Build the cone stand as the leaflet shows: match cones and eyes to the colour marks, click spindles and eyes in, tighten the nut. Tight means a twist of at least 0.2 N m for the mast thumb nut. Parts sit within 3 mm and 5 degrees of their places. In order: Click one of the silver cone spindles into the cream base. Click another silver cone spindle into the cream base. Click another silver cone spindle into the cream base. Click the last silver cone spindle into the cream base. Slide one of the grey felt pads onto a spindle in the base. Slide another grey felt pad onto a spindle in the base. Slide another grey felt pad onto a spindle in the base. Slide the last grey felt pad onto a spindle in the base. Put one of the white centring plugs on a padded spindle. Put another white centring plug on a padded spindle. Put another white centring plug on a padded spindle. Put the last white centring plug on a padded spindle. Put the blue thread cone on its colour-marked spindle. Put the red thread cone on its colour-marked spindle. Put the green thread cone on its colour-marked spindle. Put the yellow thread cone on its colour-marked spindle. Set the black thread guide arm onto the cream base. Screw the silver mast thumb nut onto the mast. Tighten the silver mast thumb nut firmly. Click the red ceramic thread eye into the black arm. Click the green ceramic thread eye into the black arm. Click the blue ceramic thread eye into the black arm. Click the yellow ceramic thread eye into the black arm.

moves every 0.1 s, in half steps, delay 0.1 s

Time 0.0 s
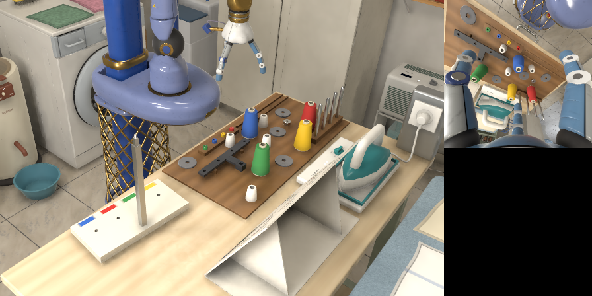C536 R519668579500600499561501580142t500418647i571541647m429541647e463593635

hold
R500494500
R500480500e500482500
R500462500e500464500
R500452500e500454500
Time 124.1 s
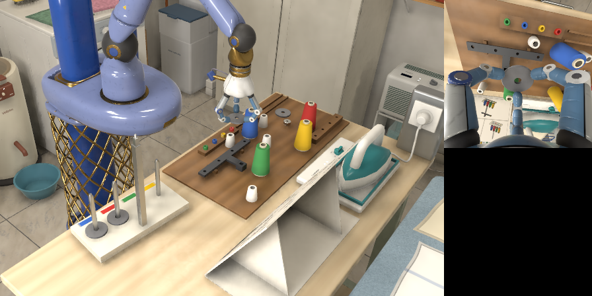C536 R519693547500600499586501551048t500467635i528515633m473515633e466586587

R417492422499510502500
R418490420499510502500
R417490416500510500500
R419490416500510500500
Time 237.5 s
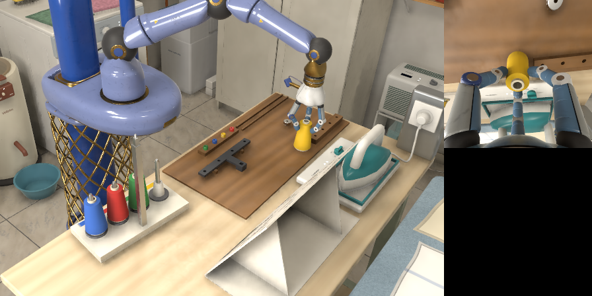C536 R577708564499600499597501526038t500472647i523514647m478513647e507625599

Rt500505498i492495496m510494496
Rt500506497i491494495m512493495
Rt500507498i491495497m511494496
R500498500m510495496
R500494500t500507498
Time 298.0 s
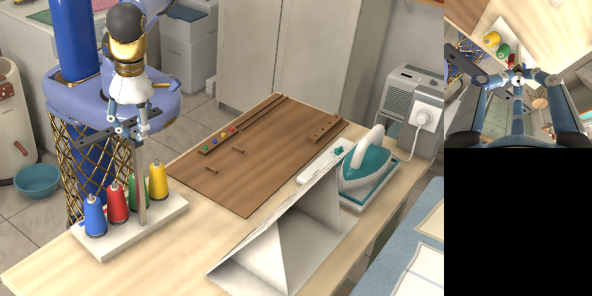C536 R464653468500600501457501410018t500484646i515508647m485509646e467604549

R498498499500552500500t500516492i476488485m520487487
R497498501500554500500t500518490i473487482m523486484
R499498502500554500500t500517491i475488484m522487486
R499498502500554500500i474488484
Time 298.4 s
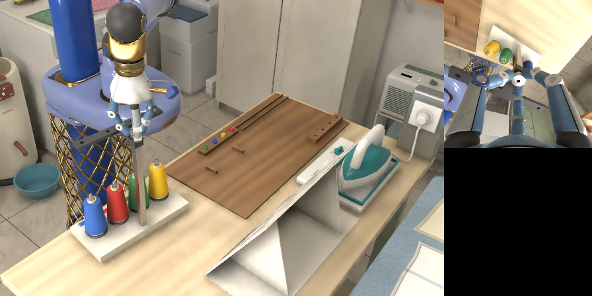C536 R464653468501600501427501432018t500484646i516507646m485509646e468605548

R497498501500554500500t500520489i471486481m525485483
R499498502500554500500t500522487i469485478m527483480
R499498502500554500500t500523487i467485477m528483479e510512496
R499498502500550500500m528482479
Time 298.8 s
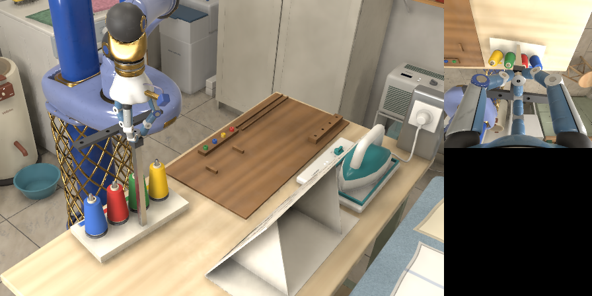C536 R464653467501600501406502465018t500484646i516507646m485509646e469606548

R499496502499532502500i467486476
hold
hold
R497498501500524500500
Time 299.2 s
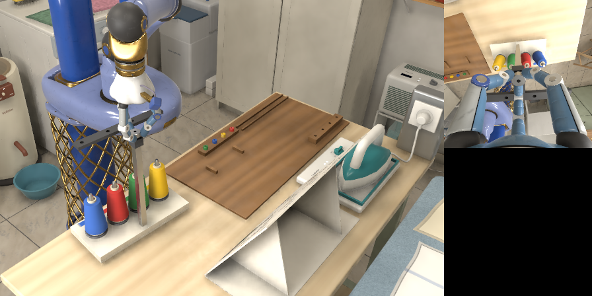C536 R464653467501600500401501484018t500484646i516506646m486510646e471608548

R497498501501546498500
R497498501501556498500i466487476m527481479
R497498501500554500500i465489476
R497498501502536501500
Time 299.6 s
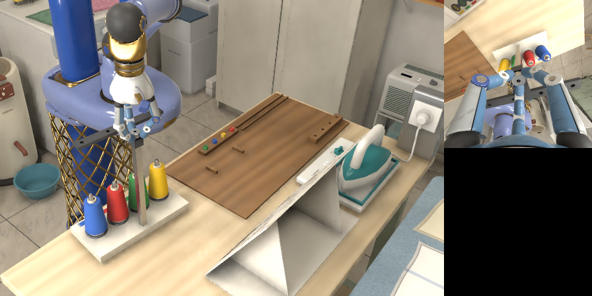C536 R463653467502600500401502514018t500484646i517505646m487511645e471609548

R499498502502514501500t501523486m524478479
hold
Rt501523486i465491477m524476479
R499498504500504500500
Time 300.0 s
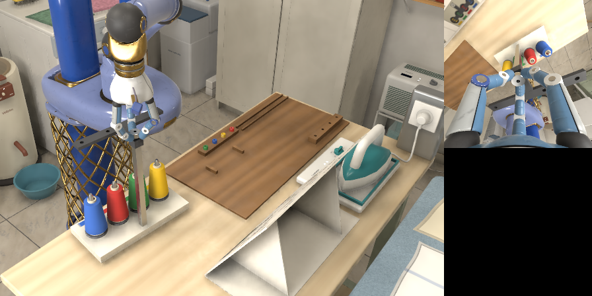C536 R463654466501600500403501525017t500484646i516505646m487512645e472609547

R499498504500520500500t501523486i465492477m523475478
R499498504500538500500
R499498502500548500500t501523486i465493477m522474478
R501498503500548500500e510510497
